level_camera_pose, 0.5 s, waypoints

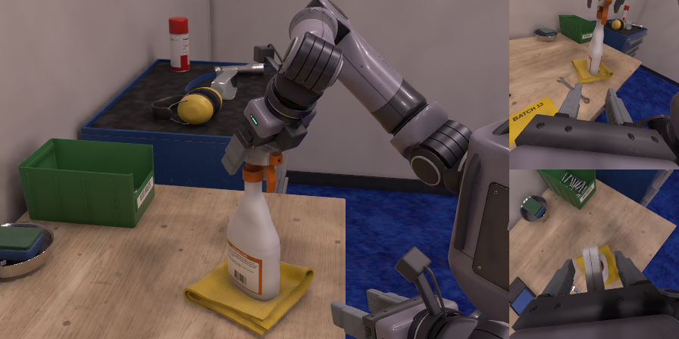R 1 370 807, -36 83 43, 77 0 64, 75. L 134 470 571, -44 37 82, 88 1 47, 45. Camera 629, 0 44 90, 100 -1 0
R500593452464583543577500564075 L533617393456537582588501547045

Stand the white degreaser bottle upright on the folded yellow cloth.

R506572444 L534617393
